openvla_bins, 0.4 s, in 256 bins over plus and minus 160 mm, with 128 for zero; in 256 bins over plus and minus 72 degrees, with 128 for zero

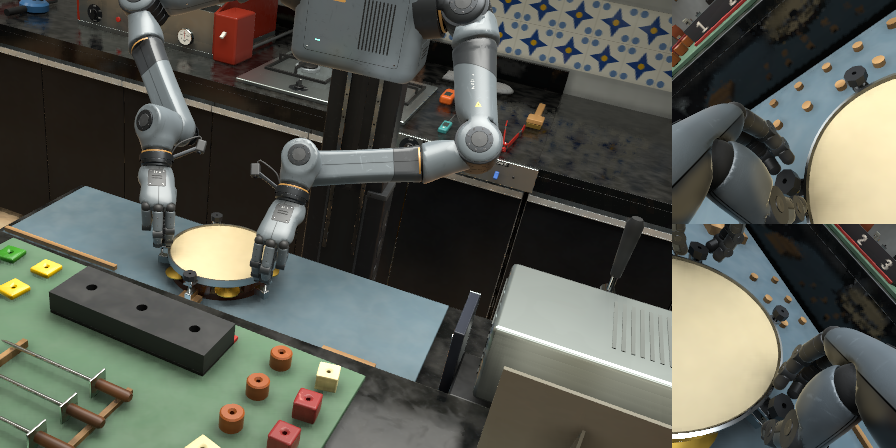R -345 21 1408, -13 88 46, 19 48 -86, 32, tips 17 22 123, 26 70 124, 6 71 124, -13 40 65. L -134 87 1346, -15 88 45, 21 -41 89, 33, tips 17 -22 123, 26 -72 125, 6 -72 125, -13 -40 65. Base. Camera 815, 14 -87 -48

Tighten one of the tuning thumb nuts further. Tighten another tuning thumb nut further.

127 128 128 129 115 121 57 128 133 128 128 126 128 128 123 128 128 128 129 128 128 128 128 127 127 57 128 123 128 128 133 128 128 133 128 128 128 128 128 128 128
